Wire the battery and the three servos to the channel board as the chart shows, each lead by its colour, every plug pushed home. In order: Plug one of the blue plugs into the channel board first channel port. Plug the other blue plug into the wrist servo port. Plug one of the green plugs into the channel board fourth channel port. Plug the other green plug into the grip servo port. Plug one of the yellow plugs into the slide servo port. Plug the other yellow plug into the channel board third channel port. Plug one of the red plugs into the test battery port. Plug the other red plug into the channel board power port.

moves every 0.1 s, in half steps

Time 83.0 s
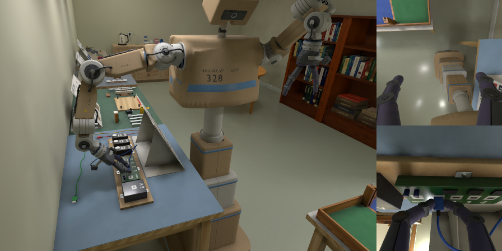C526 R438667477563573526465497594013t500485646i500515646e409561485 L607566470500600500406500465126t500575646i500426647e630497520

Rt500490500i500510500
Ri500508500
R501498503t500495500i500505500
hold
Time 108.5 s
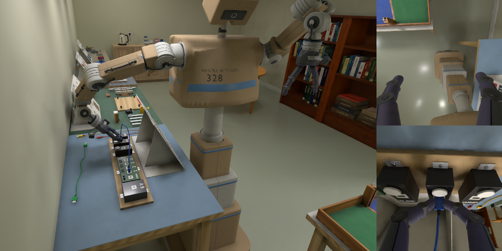C526 R414663540565572525465498594011t500485645i500513645e405570507 L607567470500600500406500465126t500575646i500426647e630497520

R504492501
Rt500515494i500479490
Rt500516493i500476489
Rt500517493i500475488
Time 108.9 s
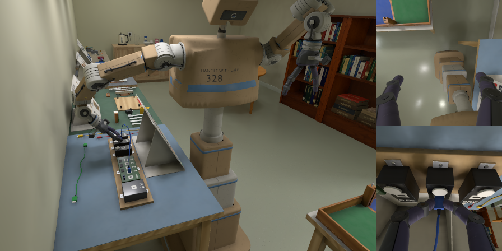C526 R414662540565572525466498594011t500485645i500513646e405570506 L607566470500600500406500465126t500575646i500426647e630497520

Rt500517492
Ri500474487
R503492503
R503490503
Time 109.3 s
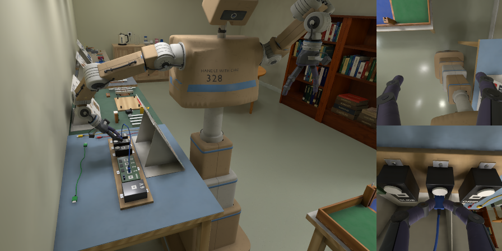C526 R414662540565572525466498594011t500485645i500513646e405570506 L607567470500600500406500465126t500575646i500426647e630497520

hold
hold
R502492501
hold
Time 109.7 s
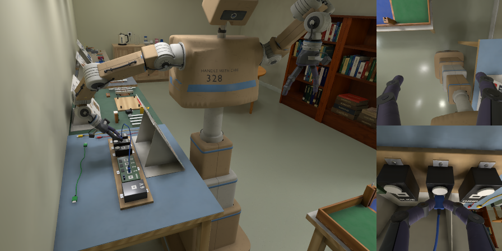C526 R414662540565572525465498594011t500485645i500513646e405570506 L607567470500600500406500465126t500575646i500426647e630497520

hold
R501492503
R503490503
R504490501
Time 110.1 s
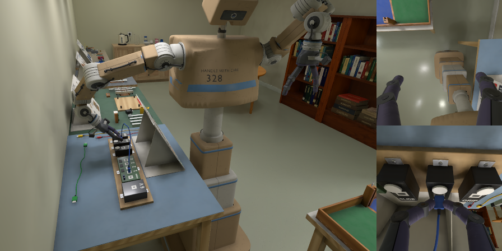C526 R414662540565572525466498594011t500485645i500513646e405569506 L607567470500600500406500465126t500575646i500426647e630497520

R502490501
hold
hold
hold
